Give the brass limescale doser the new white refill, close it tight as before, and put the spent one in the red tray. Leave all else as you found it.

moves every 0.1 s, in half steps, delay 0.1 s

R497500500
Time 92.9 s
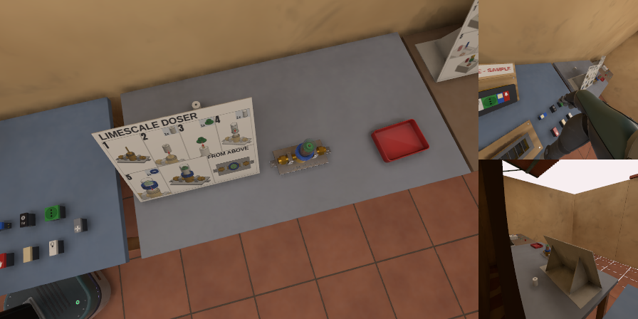C574 R268627238500600500573500568096t515488623i521606624m504606625r487607622l472604602e315596174

hold
B501497501
B503494503
B504490505
B505488506
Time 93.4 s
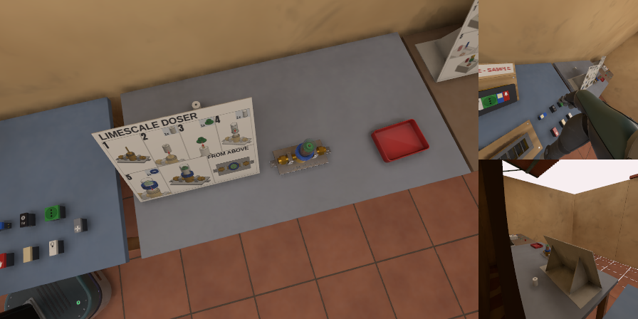C574 R269627238500600500573500568096t515488623i521606624m504606625r487607622l472604602e316596173

B506485507
B508482508
B509478509
B510476511
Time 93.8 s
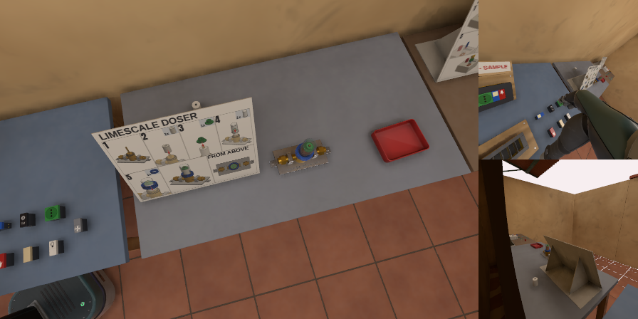C574 R273627236500600500572500570096t515488623i521606624m504606625r487607622l472604602e322596172

B511473512
B512470514
B514467515
B515465516
